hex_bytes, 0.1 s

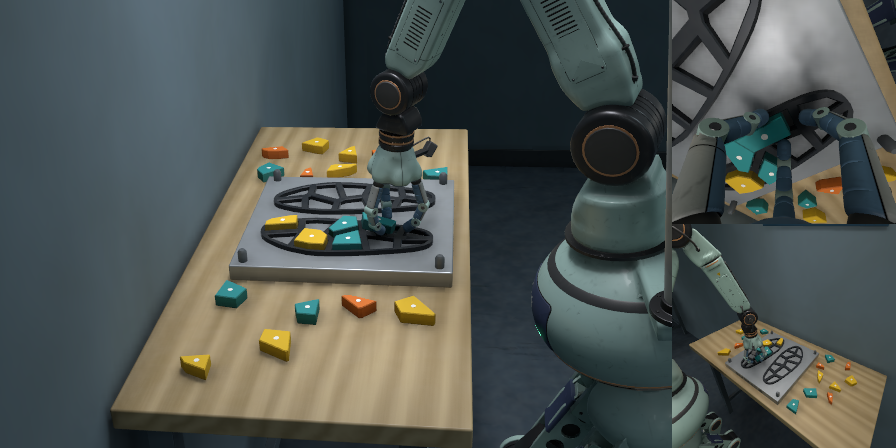R 72 729 1364, -5 100 3, 23 4 -97, 40, tips 0 -29 147, 25 14 146, -24 14 147. Base. Camera 784, -2 47 88, 100 4 0

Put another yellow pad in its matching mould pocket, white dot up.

7FD7FD7C0800800800B68800800800800800800800800800800800800
